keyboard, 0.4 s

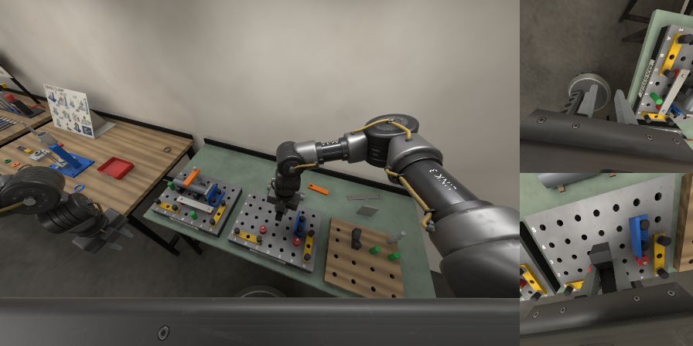R 84 637 326, 0 100 1, 94 0 -35, 25. L -450 581 188, 0 100 1, 42 -1 91, 32. Base. Head 0 51. Camera 812, 0 77 63, 100 0 0

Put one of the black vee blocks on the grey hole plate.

R> x14 B 85 0 0.1
